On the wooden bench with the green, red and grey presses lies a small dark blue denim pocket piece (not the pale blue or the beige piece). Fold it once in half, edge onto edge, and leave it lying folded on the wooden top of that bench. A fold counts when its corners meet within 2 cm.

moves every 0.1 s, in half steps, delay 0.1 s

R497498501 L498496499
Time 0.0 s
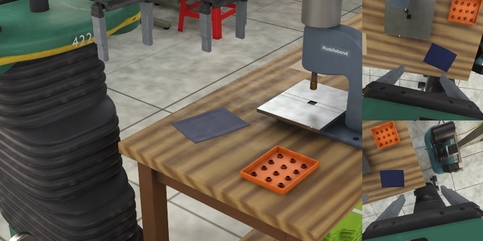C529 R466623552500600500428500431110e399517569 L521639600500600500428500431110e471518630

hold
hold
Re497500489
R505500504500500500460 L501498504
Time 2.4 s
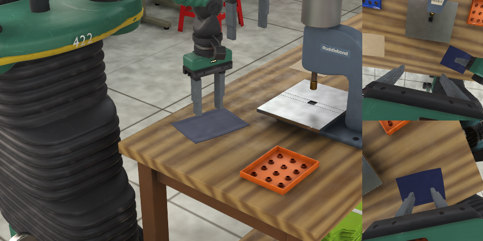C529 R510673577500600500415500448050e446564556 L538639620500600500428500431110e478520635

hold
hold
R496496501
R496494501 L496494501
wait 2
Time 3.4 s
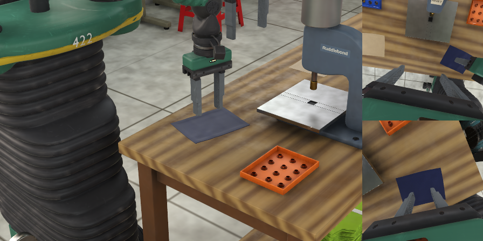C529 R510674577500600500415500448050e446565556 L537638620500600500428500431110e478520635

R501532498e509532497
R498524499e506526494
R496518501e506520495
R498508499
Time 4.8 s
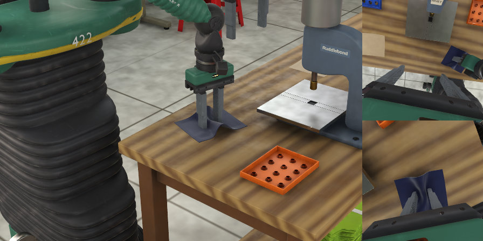C529 R512682577500600500415500448031e448572556 L537638620500600500428500431110e478520635

R496502499500500500490
R496502501500500500490
R496500501500500500490
R496500501500498500494
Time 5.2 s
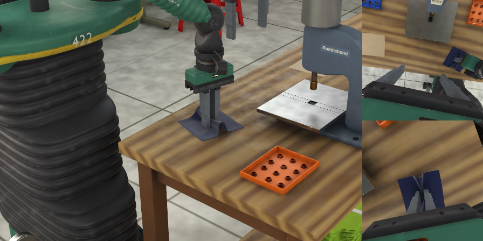C529 R511682576500600500415500448011e448572556 L537638620500600500428500431110e478520635

R496498499500500500495
R496496499500500500500
R496488501
R496478501503500499500
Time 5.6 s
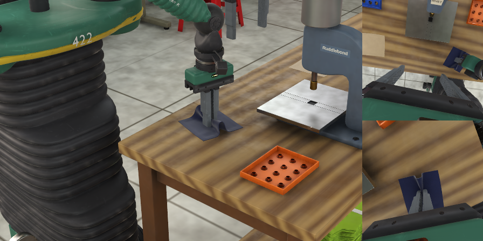C529 R511682576500600500415500447006e448572555 L537638620500600500428500431110e478520635

R499462502509500486500
R501448503517500474500
R501436503520500469490
R499434502520500469500
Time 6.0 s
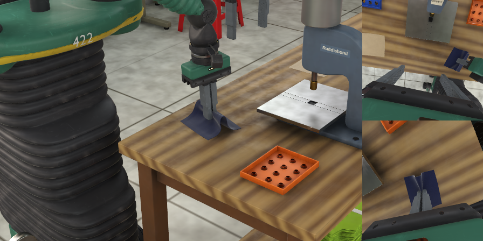C529 R512675577510599505416511448003e444563551 L538638620500600500428500431110e478520635

R501442503523500467500
R501454503520500469500e453470450
R499472502514500481500e471488466
Re490500484
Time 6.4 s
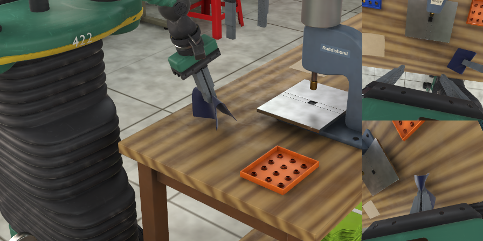C529 R512664577532593519421537451002e433552541 L537638620500600500428500431110e478520635

hold
hold
R498498499501500498500
hold
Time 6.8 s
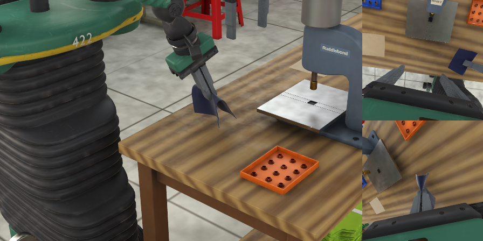C529 R512663577534592522422540452002e432552540 L538638620500600500428500431110e478520635

hold
hold
R491506495507500485500
R483514488515500473500
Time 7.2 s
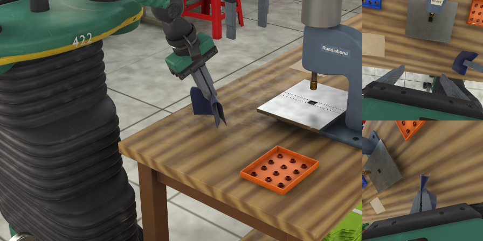C529 R512663577535591522422541452002e432552539 L537638620500600500428500431110e478520635

R473528485520500469500
R469538484520500470500
R469544484516500476500
R471542485511500485500
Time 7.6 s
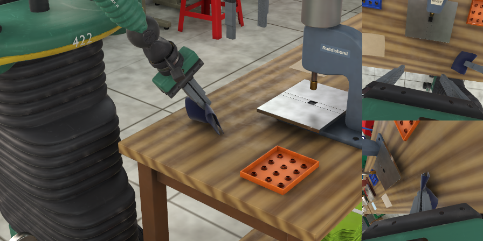C529 R508669575551580532432560458002e429553534 L537638619500600500428500431110e478520635

R474536488505500491500
R480528490
R487516494
hold
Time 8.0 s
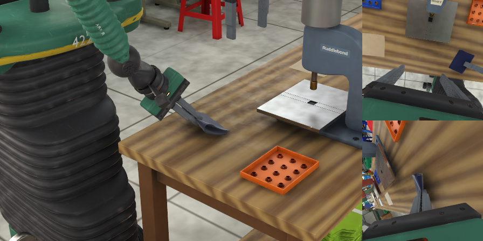C529 R503677572557574535437567461002e430558531 L537638619500600500428500431110e478520635

hold
hold
R496498499500500500512
R494498498500500500522
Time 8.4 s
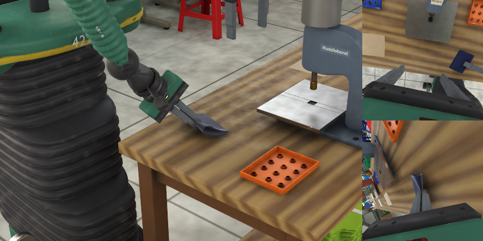C529 R503678571557574535437567461005e430559531 L537638620500600500428500431110e478520635

R492494498
R492488498500500500509
R491482495
R488478492500500500522
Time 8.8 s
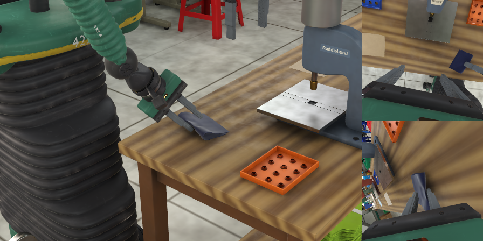C529 R502676571557574535437567461028e429557530 L537638620500600500428500431110e478520635

R482464490496500507500
R480446492491500514540
R487424494487500523540
R494410498483500528540
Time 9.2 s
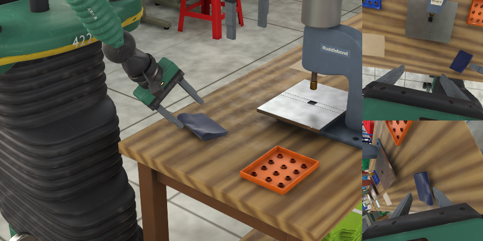C529 R499669569552579532432561458071e424551531 L537638619500600500428500431110e478520635

R502406501480500530532e466472494
R506414506483498528500e486482504
R505444506490498520500e500494506
R501476504
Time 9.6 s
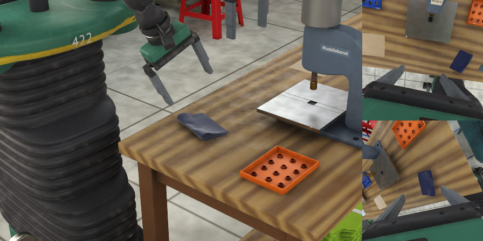C529 R500651569535591521422541452110e417543531 L537638620500600500428500431110e479520635

R499494502
hold
hold
hold
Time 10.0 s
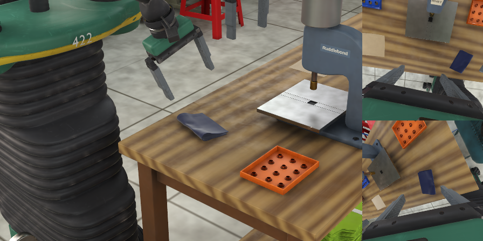C529 R500650570533592521422539451110e417543531 L537638619500600500428500431110e478520635

hold
hold
hold
hold
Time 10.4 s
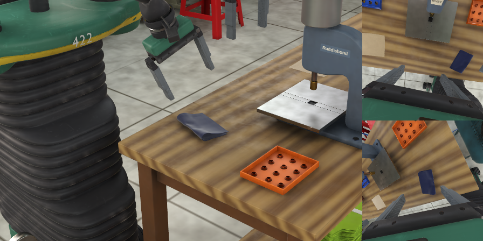C529 R500650570533592521422539451110e417543531 L537638620500600500428500431110e478520635

hold
hold
hold
hold
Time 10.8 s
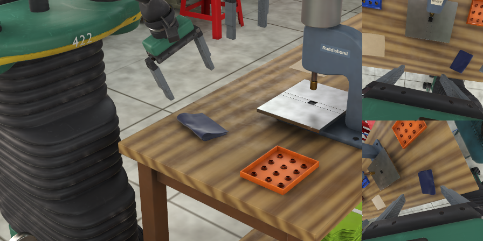C529 R500650570533592521422539451110e417543531 L537638620500600500428500431110e478520635

done
